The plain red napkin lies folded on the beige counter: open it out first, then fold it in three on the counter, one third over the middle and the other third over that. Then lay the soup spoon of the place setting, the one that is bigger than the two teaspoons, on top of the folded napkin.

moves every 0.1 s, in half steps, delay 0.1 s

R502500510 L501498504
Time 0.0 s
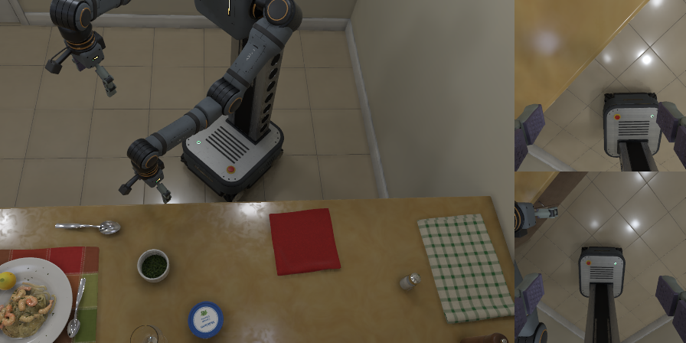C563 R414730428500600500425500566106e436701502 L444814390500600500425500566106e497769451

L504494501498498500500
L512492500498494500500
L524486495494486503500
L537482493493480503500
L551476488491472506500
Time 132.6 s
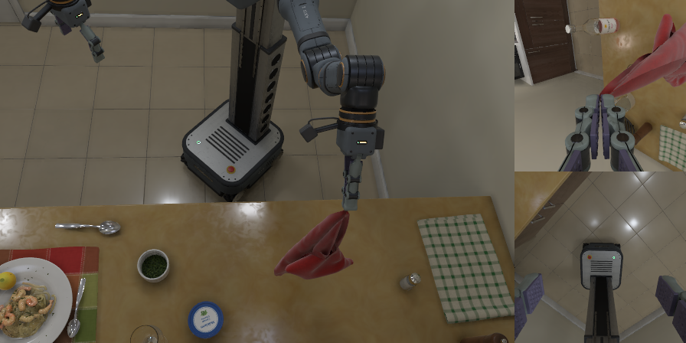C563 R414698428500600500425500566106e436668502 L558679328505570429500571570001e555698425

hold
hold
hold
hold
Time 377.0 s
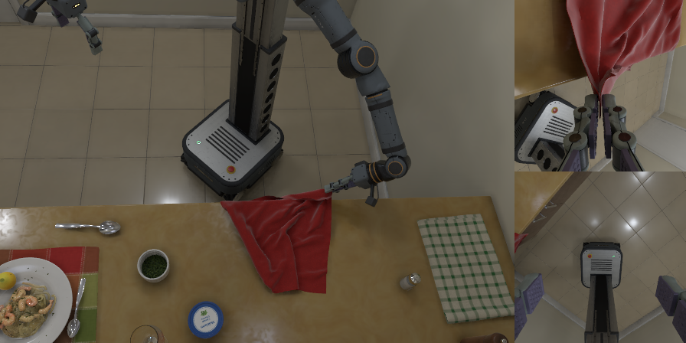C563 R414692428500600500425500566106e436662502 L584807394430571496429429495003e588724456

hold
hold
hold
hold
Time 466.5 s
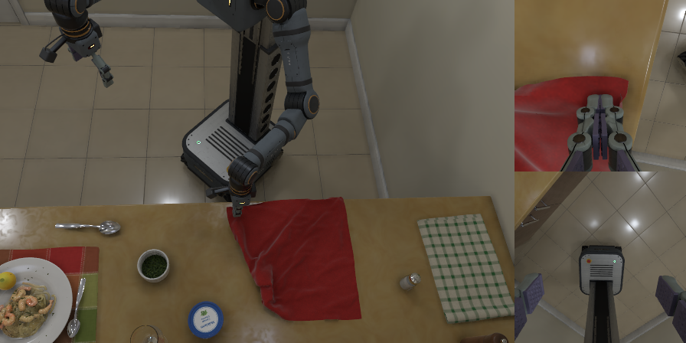C563 R414721428500600500425500566106e436692502 L510819376497599487480513597000e557772450

L490500534
L492500530
L492500524
hold
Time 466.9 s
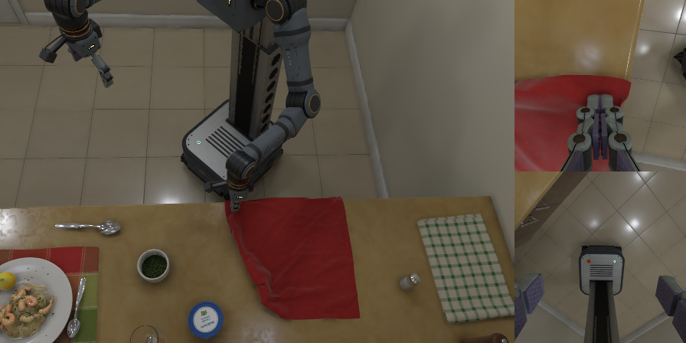C563 R414721428500600500425500566106e436692502 L508819381497599487480512597000e559773452

hold
hold
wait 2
L500486500
L501472496
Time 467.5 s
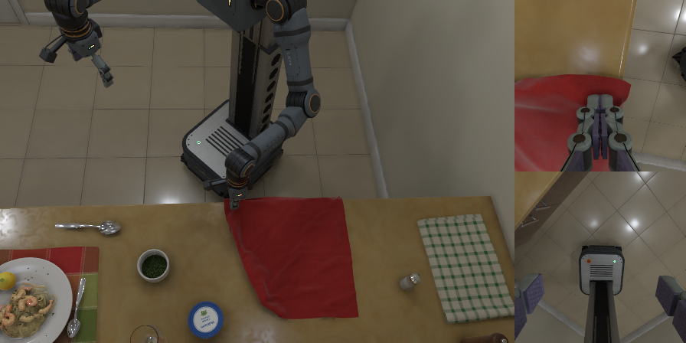C563 R414721428500600500425500566106e436692502 L507819382497599487480512597000e559774453

L502454487
L502440479498498500500
L505438473496486503500
L507440464493472505500
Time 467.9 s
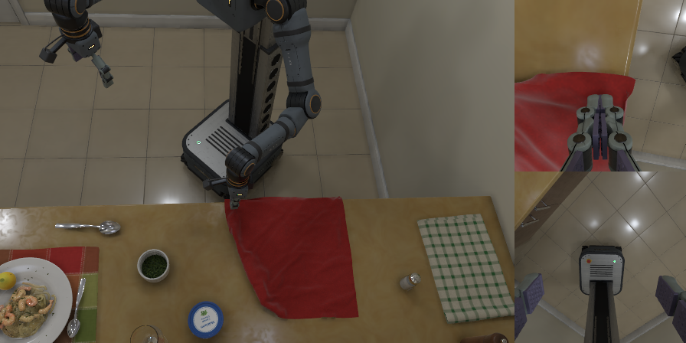C563 R414721428500600500425500566106e436692502 L507813380497599487479512597000e559772451

L510448459491460508500
L512454459489456508500
L510466469493466505500
hold
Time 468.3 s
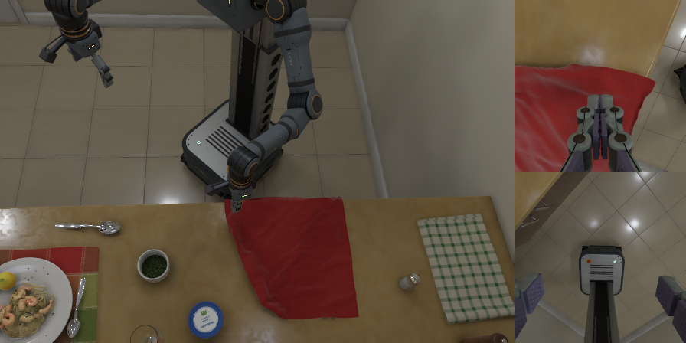C563 R414721428500600500425500566106e436692502 L509805373496598482461515591000e559768447

hold
L500496500498496500500
L500496502
hold
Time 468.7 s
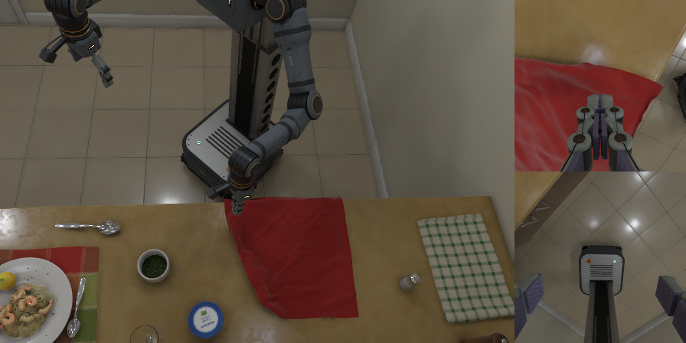C563 R414721428500600500425500566106e436692502 L509804372497598481455516588000e559767446

hold
L506488487496486503540
L509480472493472505540
L514472457491460508540
L517470450490454510540
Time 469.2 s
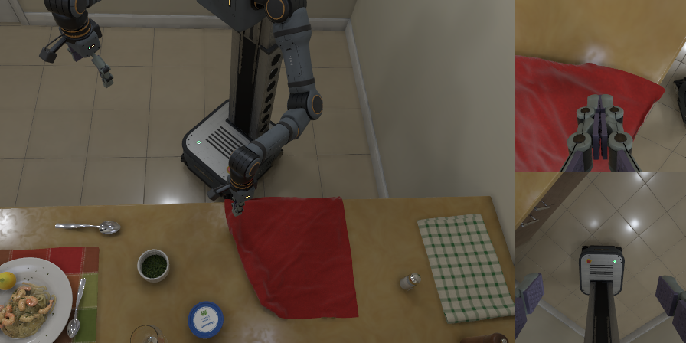C563 R414721428500600500425500566106e436692502 L510803370497598479451516585000e559767446

L518472448490452510540
L520472447487452509528
L520476447487452509500
L520478447487452509500
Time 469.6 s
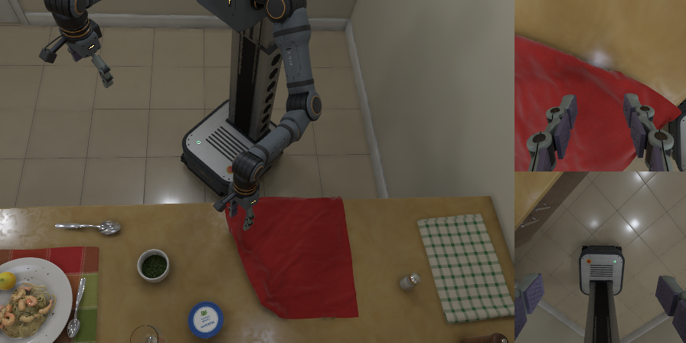C563 R414721428500600500425500566106e436692502 L512799362497597474431517570055e557765443

L518482448487452509500
L519486450489452508500
L519488450488452511500
L519488451486452511500
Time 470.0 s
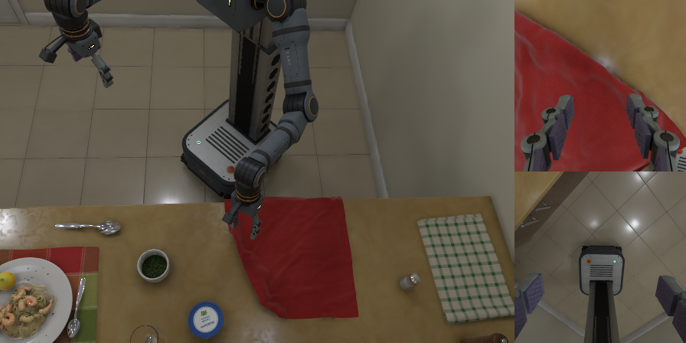C563 R414721428500600500425500566106e436692502 L515796353500595468415517550055e554763440

L519490451484452513500
L517490452484454513500
L518492454484454513500
L517492452484454513500
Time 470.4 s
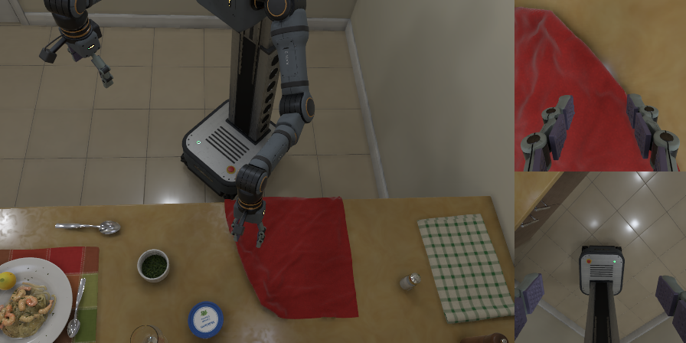C563 R414721428500600500425500566106e436692502 L518795345503593463404514526055e551761439

L520492453484454513500
L519490451482454514500
L520492453482454512500
L519492451482454512500
